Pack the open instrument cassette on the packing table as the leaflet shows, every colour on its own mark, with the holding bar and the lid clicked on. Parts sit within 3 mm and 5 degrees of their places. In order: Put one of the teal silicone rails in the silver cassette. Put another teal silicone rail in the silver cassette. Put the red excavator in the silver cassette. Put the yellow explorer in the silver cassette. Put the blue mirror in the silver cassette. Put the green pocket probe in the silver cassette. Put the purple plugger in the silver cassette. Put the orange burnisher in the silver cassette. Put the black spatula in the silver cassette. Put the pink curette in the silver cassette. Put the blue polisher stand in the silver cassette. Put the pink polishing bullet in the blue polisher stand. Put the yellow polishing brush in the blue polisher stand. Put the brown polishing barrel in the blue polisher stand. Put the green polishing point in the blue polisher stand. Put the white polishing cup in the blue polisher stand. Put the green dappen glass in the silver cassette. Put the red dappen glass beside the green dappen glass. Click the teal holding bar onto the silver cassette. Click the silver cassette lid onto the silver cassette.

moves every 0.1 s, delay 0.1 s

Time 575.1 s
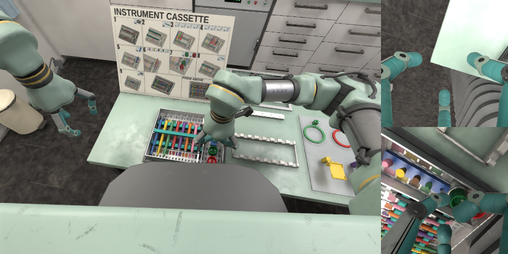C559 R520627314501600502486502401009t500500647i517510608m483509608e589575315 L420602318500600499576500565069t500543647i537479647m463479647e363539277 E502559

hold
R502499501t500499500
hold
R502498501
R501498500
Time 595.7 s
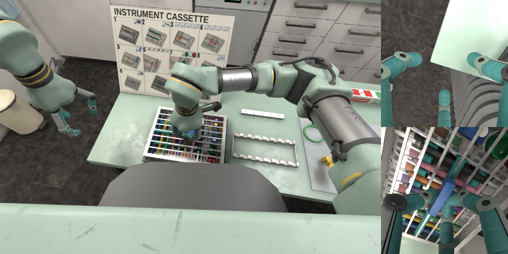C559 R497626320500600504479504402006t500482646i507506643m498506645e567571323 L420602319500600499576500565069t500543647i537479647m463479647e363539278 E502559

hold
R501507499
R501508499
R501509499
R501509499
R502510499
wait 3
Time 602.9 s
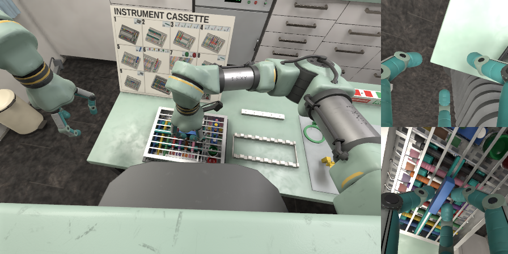C559 R498625319500600503479503402023t500476647i517510645m488511646e568570322 L420602318500600499576500565069t500543647i537479647m463479647e364539277 E502559

R500495498t500497500i505503501
R500488498t500493500i508505501m492504500
R501478498t500491500i509505500m492504500
R506471498t500494500i506504500
R515468495t500490500i509505500m491505500
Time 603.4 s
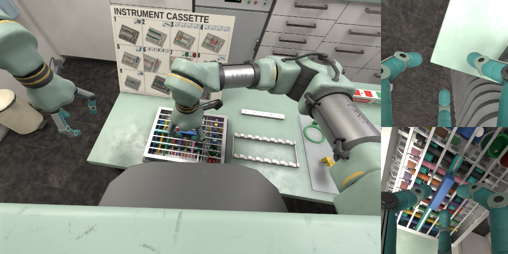C559 R497622319499600504479503402042t500470647i525515647m475515647e567568323 L420602318500600499576500565069t500543647i537479647m463479647e364539277 E502559

R526472493t500494500i506503500m494503500
R535478491499499500500t500492500i507504500m492504500
R541484490t500495500i505503500
R544485490t500494500i506503500m494503500
R545486490t500494500i506504500m494504500
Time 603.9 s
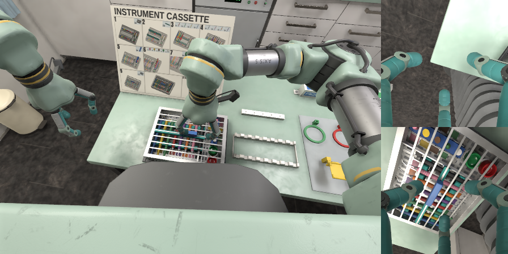C559 R508611316499600503480503402065t500459647i535520647m465520647e577561322 L420602318500600499576500565069t500543647i537479647m463479647e364539277 E502559

R545487490499499499500
R545488489t500495500i505503500m495503500
R545486489
R546485489t500495500i505503500m495503500
R546486489499499500500m497502500
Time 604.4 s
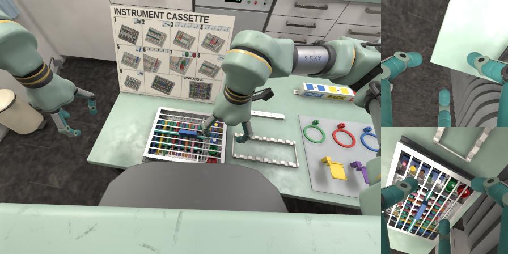C559 R526606312500600502481502402081t500451647i542524647m458524647e596557316 L420602318500600499576500565069t500543647i537479647m463479647e363539277 E502559

R547487490t500495500i505502500m496503500
R546487491m497502500
R546485492t500495500i504502500m495502500
R544485491i503502500
R544486490499499499500t500495500i504503500m495502500
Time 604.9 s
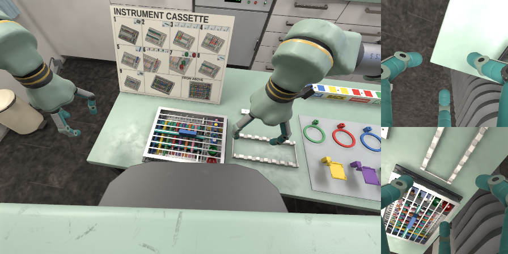C559 R545601309500600502482501402094t500445647i548527647m452528647e615552303 L420602318500600499576500565069t500543647i537479647m463479647e363539277 E502559

R544486488m497502500
R543487488t500496500i504502500m496503500
R538489489
R531491491t500497500i503502500
R523494494499500500500
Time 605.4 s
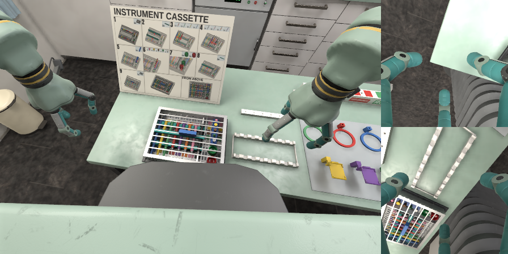C559 R562596305500600501483501401105t500439647i553530647m447530647e630547285 L420602318500600499576500565069t500543647i537479647m463479647e363539277 E502559

R515496496i501501500
hold
hold
hold
hold
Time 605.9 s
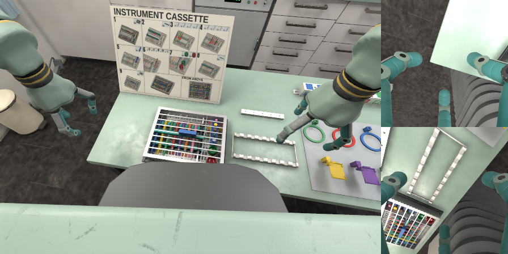C559 R570594303500600500483500401109t500437647i555532647m446531647e634546278 L420602319500600499576500565069t500543647i537479647m463479647e363539277 E502559

R500499499
hold
hold
hold
hold
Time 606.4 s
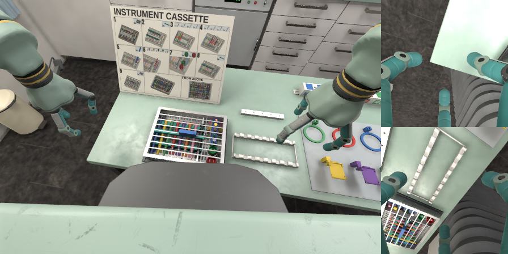C559 R570594303500600500483500401109t500437647i555532647m446531647e634546278 L420602318500600499576500565069t500543647i537479647m463479647e363539277 E502559

hold
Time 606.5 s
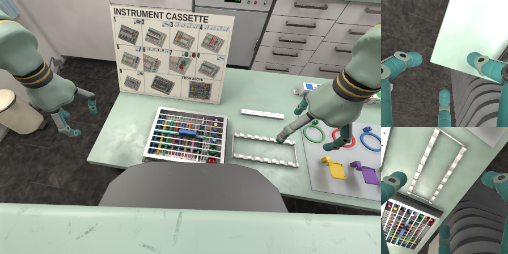C559 R570594303500600500483500401109t500437647i555532647m446531647e634546278 L420602318500600499576500565069t500543647i537479647m463479647e363539277 E502559

hold
R500499499
hold
hold
hold
hold
hold
hold
hold
hold
R500499499
done
